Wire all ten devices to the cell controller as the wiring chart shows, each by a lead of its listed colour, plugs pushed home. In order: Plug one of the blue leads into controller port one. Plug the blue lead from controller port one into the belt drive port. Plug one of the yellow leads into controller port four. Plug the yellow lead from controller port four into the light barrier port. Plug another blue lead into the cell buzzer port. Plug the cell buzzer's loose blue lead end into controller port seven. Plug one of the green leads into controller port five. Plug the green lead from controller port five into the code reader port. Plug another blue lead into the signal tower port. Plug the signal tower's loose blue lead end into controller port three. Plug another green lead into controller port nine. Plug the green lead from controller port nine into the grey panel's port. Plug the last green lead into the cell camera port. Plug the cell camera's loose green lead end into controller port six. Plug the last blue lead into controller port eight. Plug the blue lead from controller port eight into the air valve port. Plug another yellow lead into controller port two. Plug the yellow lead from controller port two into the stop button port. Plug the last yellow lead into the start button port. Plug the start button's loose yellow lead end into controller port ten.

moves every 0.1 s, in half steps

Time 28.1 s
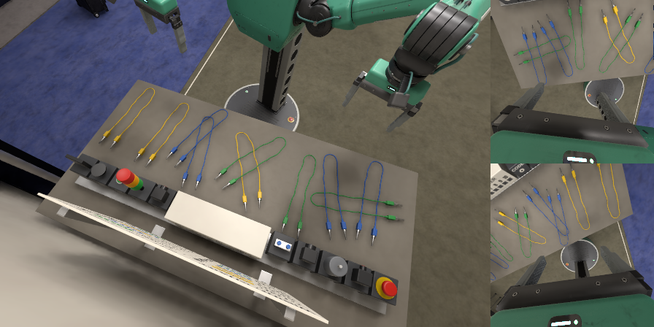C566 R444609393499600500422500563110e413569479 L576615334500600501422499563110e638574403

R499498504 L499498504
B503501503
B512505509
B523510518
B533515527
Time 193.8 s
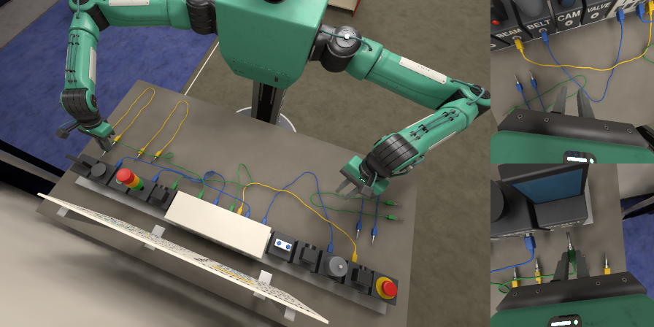C566 R366692350490597476407500537014e362629455 L576669299481597483433500574021e664632359

R494498486
R495498484
R494498486
R497496491
hold
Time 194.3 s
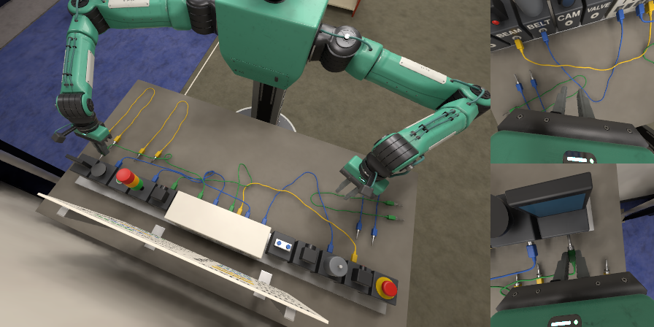C566 R365691346490597476407500537014e362629452 L576669299481597483433500574021e664632359

hold
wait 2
R498500493
R496500486
R493500481
R492500479
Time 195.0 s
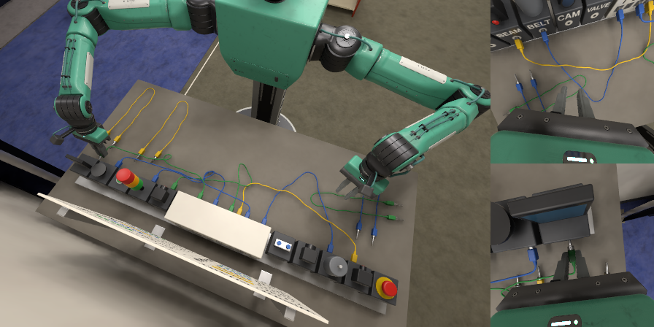C566 R364691344490597476407500537014e362630449 L576669300481597483433500574021e664632359

R494500479
R492500477
R491500476e501494482
R492500479
R493500483
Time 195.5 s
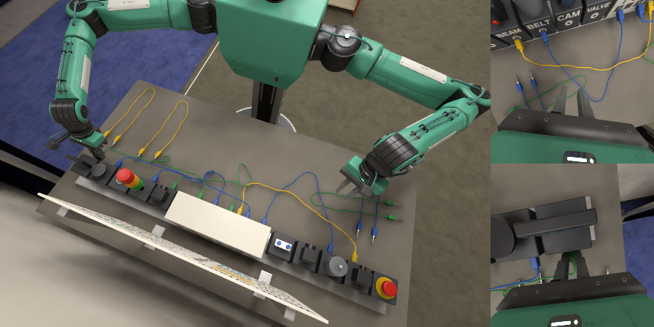C566 R363691341491597478407500537014e362629445 L576669300481597483433500574021e663632359

R493500483496500501500
R495500488
R497500495
R499500496
hold
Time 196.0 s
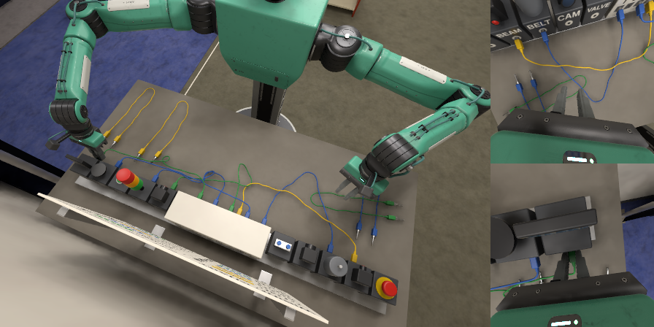C566 R363691341491597477407500537014e362629445 L576669299481597483433500574021e663632359

hold
R499498502500500500500
hold
hold
hold
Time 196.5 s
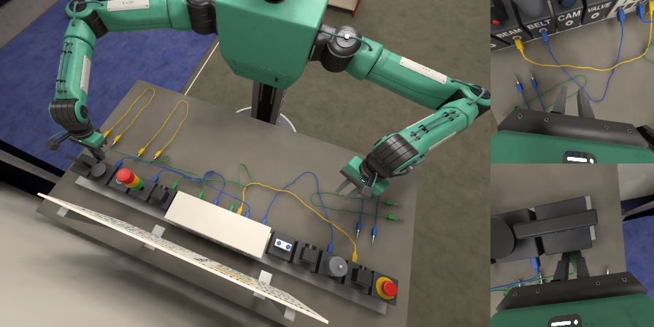C566 R363691341491597478407500537014e362629445 L576669299481597483433500574021e664632359

R501498502
hold
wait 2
R501498504500500500510 L510500503500490500500
R501498504500500500507 L522504503499476502500
L543508503499454502500
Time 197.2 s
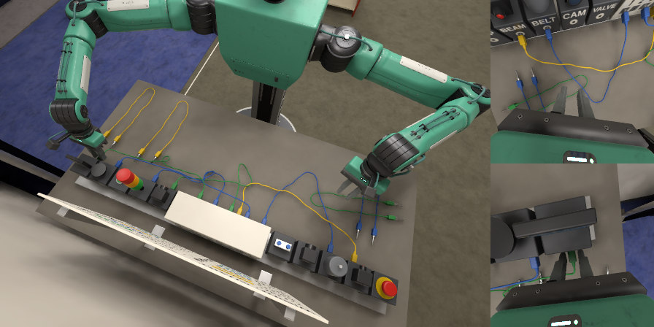C566 R363691341491597478407500537021e362629446 L578669299482597481427500568021e665631361

L562512502498434499500
L575516502500420500500
R500496500 L581518502500412500500
R501492498498500499500 L583516502500408500500
R501482498496500501500 L583516502500410500500
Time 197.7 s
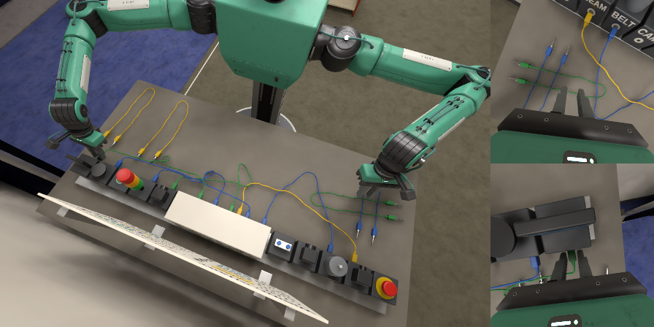C566 R363691341491597477407500537021e362629446 L598674299500597474400500500021e670626372

R501466504 L581516502499410502500
R504450514 L582518504500408500500
R509442526 L582518504500410500500
R514438538 L583518502500410500500
R522440559 L581518502500410500500
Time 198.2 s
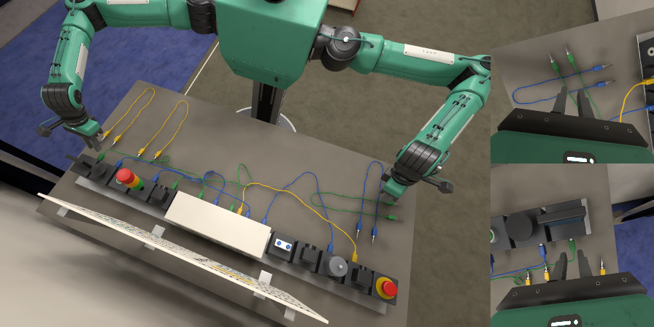C566 R365678346491597476407500537021e362626452 L620679299519597483434500425021e673623378

R529444582 L576520505500416500500
R538446600 L561526504500432500500
R540448607 L543528503500452500500
R539452604 L525528501500472500500
R536458593 L508520500
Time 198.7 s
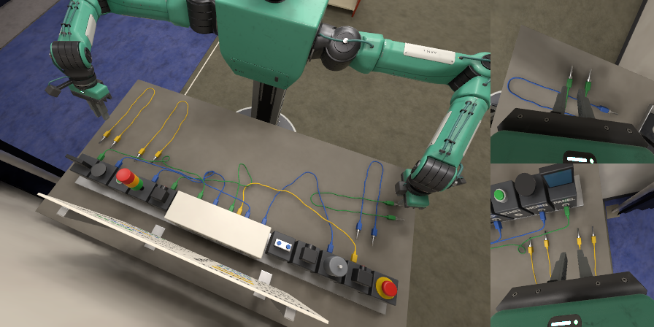C566 R375664370490596475407500537021e363625474 L634686300525597496483500401021e673622379

R527470569 L501510502
R516482545 L499502502498500499500
R506492521
R502496507
hold
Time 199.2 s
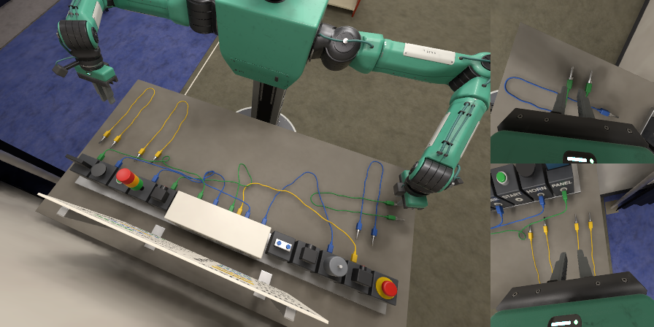C566 R379659381491597476407501537021e365626483 L634688300525597496484500401021e673622379

hold
hold
hold
L501498502
L504498501
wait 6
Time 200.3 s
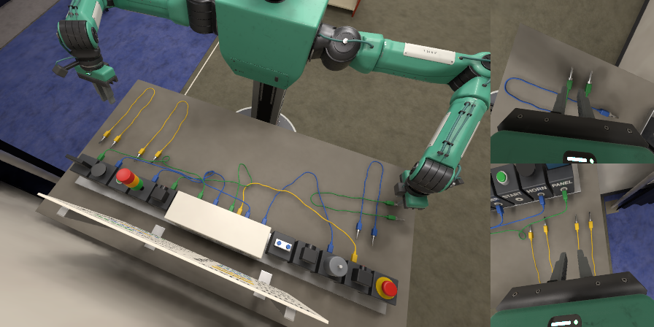C566 R379659381491597476407501537021e365626483 L635688300525597496484500401021e673622379

L501508504500502500507e501510498
L502522507
L504540507500504500500
L506554506
L505554504500504500500
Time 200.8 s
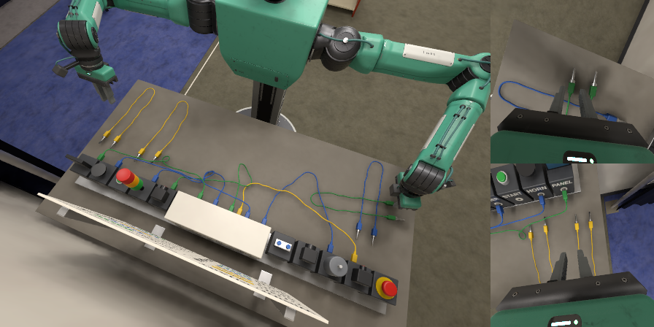C566 R379659381491597476407501537021e365626483 L636696301526597495482500402028e673623379

L503548503
L503532503
L501518502
hold
hold
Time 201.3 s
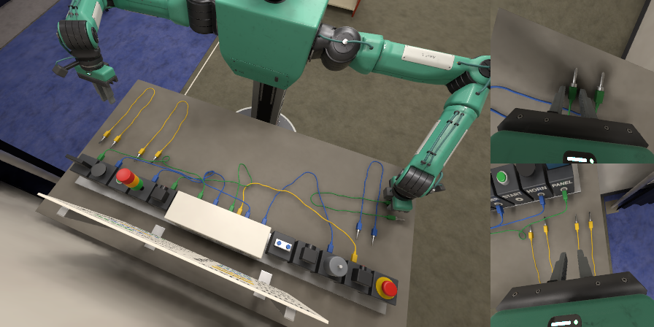C566 R379659381491597476407501537021e365626483 L636704301525597495481500402028e672624378

hold
L501498502500500500472
hold
hold
hold
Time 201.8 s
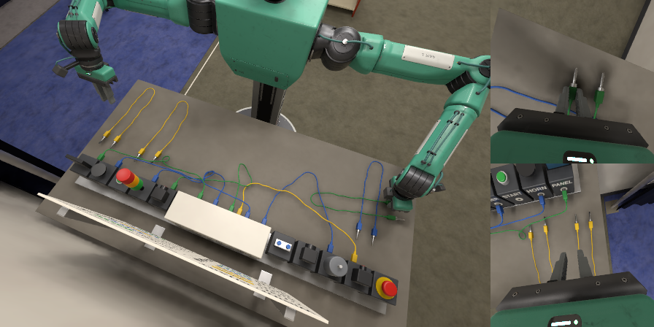C566 R379659381491597476407501537021e365626483 L636704301525597495481500402014e672624378

L500490500
L502478501
L501452502
L499424502
L489410501500506500500
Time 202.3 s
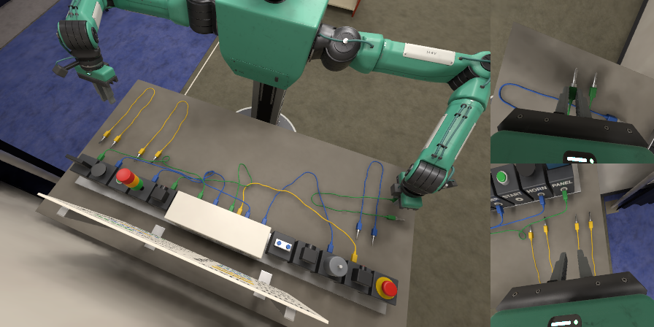C566 R379659381491597476407501537021e365626483 L636692301525597495480500402014e673622380

L471416498500518500500
L447438490501536498500
L415466482501554498500
L394488478500566500500
L386500477500574500500
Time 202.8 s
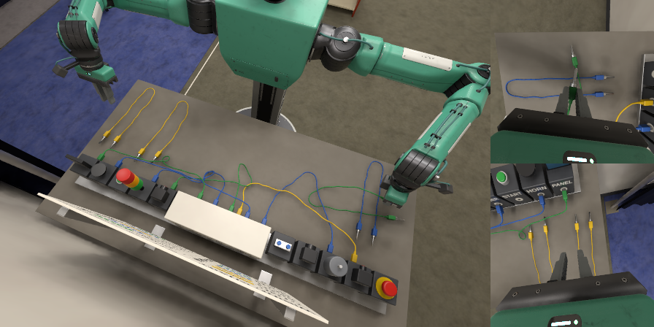C566 R379659381491597476407501537021e365626483 L616681296521597484439500421014e671626373

L381502478500576500500
L381504478500576500500
L380502476499576502500e462530432
L379502478499578502500
L379502478500578500500
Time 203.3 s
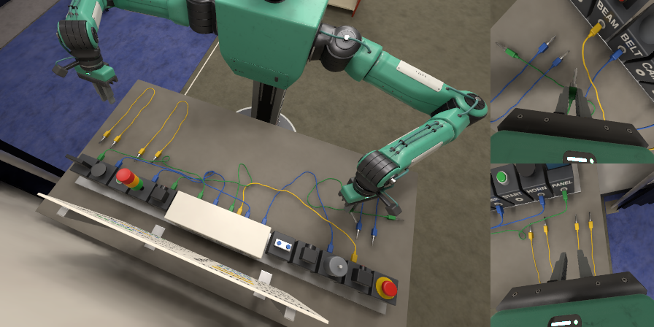C566 R379659381491597476407501537021e365626483 L583682290505597475402500482014e661635355

L381504478500576500500
L389508474499570502500
L404516471499560502500
L430530470498542499500
R501498502 L454540467498524499500
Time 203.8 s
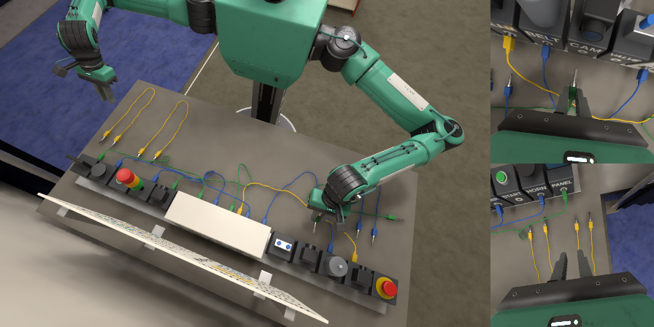C566 R379659381491597476407501537021e365626483 L557688282492597476406501535014e646644339

L473540471499510502500e473514479
L489530480499502502500
L499516489
hold
hold
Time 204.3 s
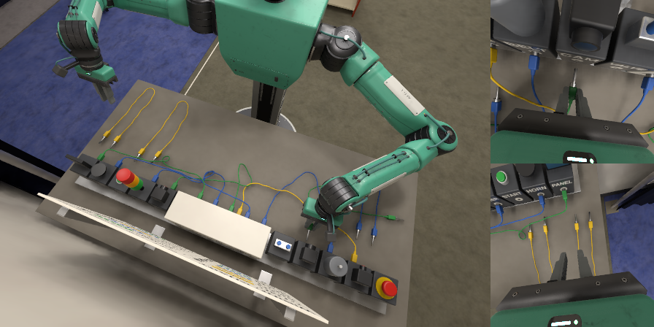C566 R379659381491597476407501537021e365626483 L555694278491597476407500537014e642646336

L499498502
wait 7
L502498501
hold
hold
hold
L503500497500502500500
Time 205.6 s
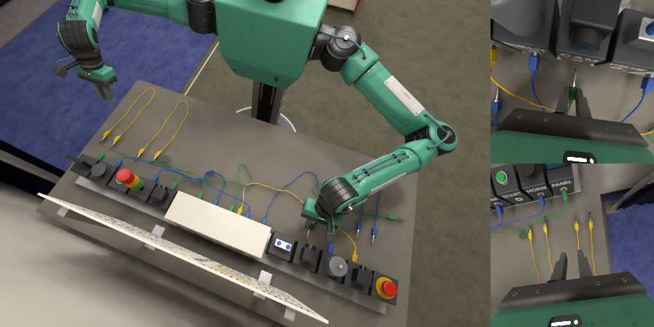C566 R379659381491597476407501537021e365626483 L555693278491597476407500537014e642646336

L502500492
L499500489
L495498484
L495498484
L494498486
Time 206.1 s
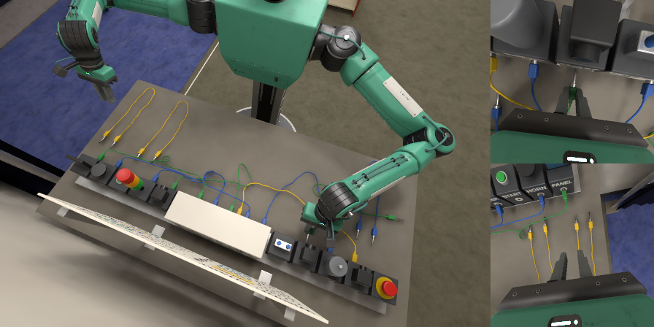C566 R379659381491597476407501537021e365626483 L554694274490597476407500537014e640647334

L497498491
hold
hold
hold
L499498496
L498498487
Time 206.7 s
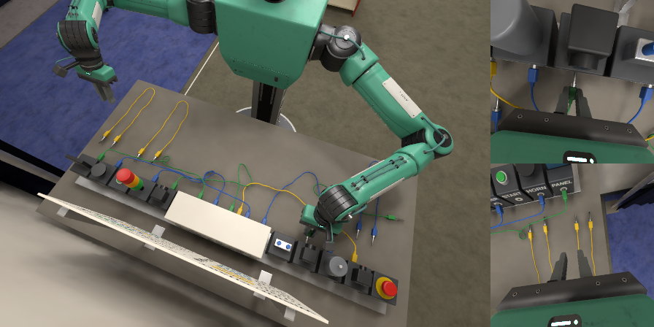C566 R379659381491597476407501537021e365626483 L553694272490597476407500538014e639647333

L495498482
L494500479
L494500479
L494500477
L493500475
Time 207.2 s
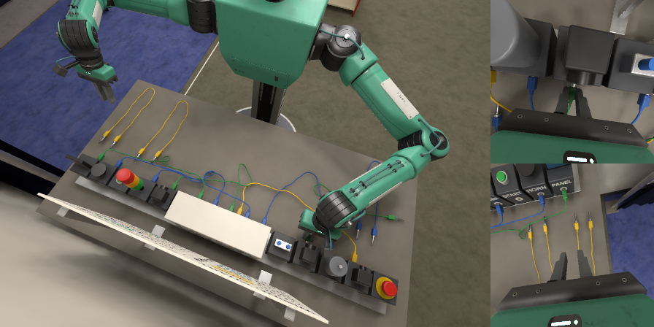C566 R379659381491597476407501537021e365626483 L552694269491597477407500538014e635648331

L494500479
L496500484
L496500484
L499500489
L501500496
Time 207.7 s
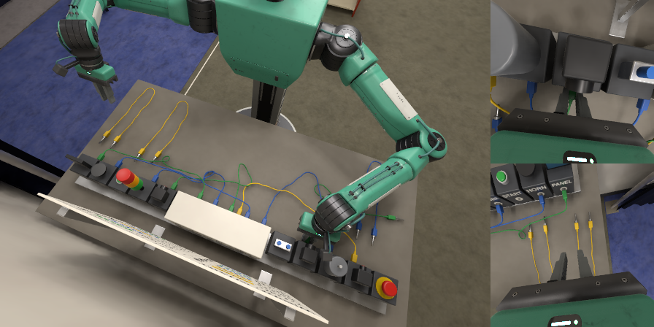C566 R379659381491597476407501537021e365626483 L551694268491597478407500538014e634648330

hold
hold
hold
L502498501500500500500
hold
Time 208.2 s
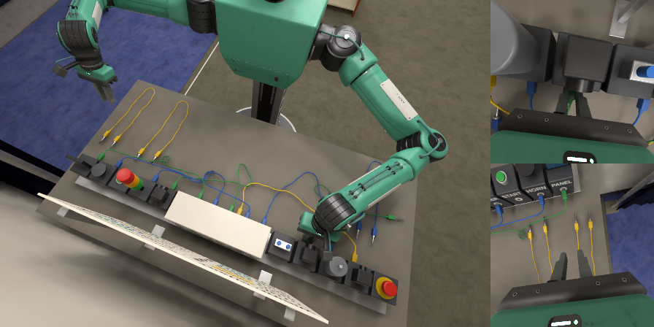C566 R379660381491597476407501537021e365626483 L551694268491597477407500537014e635648331

hold
hold
L501498502
hold
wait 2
L501498502500500500510
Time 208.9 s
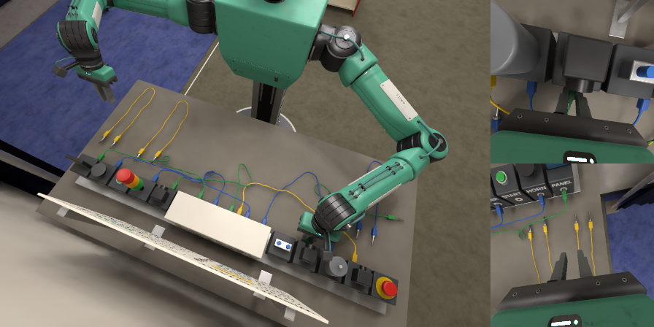C566 R379660381491597476407501537021e365626483 L551694268491597477407500537014e635648331

L503498503500500500507
hold
hold
L500496500
L500490500
L502478501498500501500
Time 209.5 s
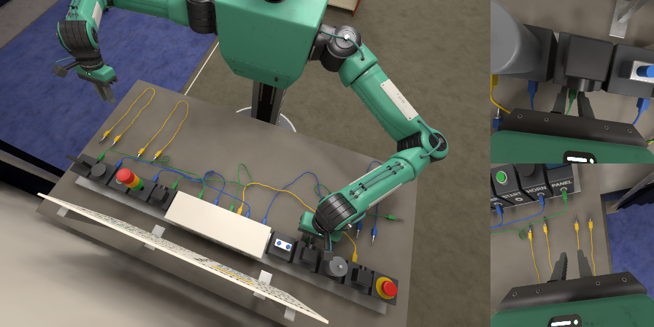C566 R379659381491597476407501537021e365626483 L551693268491597477407500537021e635648331

L503460505
L509444511498496499500
L526444516500486500500
L549454519500472500500
L579472522500452500500
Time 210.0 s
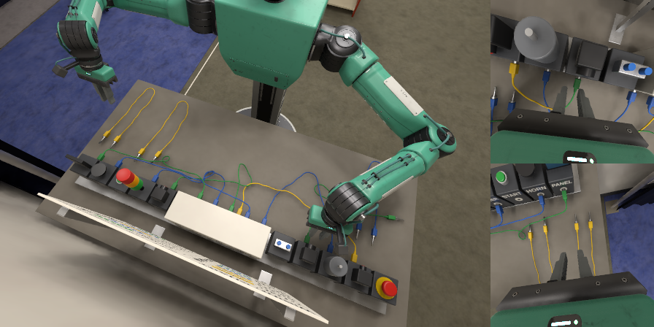C566 R379660381491597476407501537021e365626483 L557681270493597475404500527021e639643333

L607488527500434500500
L623500529500424500500
L631502530500416500500
L633506530500414500500
L633506530500414500500
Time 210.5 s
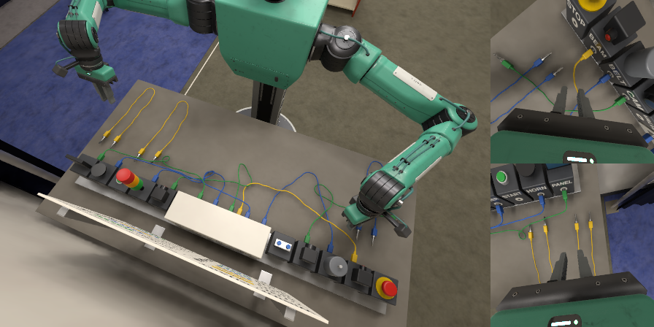C566 R379659381491597476407501537021e365626483 L589680277511596476410500457021e656638349

L633504530500416500500
L633504530500416500500
L629506529500418500500
L619510528500422500500
L595518523500438500500
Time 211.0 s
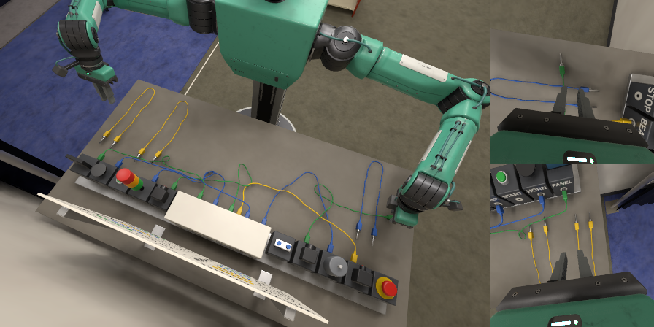C566 R379659381491597476407501537021e365626483 L624682285525596491465500406021e667631365

L564524516500458500500
L533524508500478500500
L511516504
L503508503
hold
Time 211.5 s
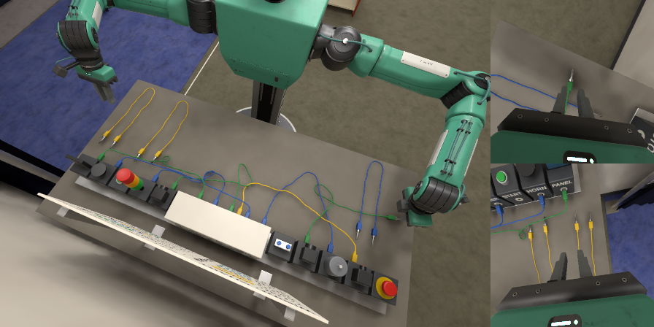C566 R379659381491597476407501537021e365626483 L633688287526597496485500401021e669629368

L499498502
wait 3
L498498501
L496498501
hold
hold
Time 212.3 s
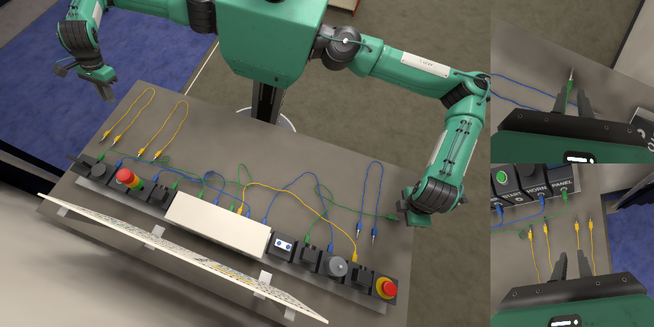C566 R379659381491597476407501537021e365626483 L633688287526597496485500401021e668629368

hold
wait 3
L501508504500500500507
L501522504
L503540505500502500500
L506554506500504500500
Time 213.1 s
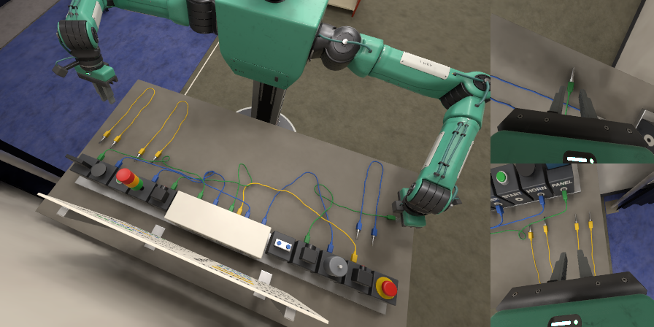C566 R379659381491597476407501537021e365626483 L633694287526597496484500401028e668630368

L506556506500504500500
L503546503
L501530502
L500516500
L499506502
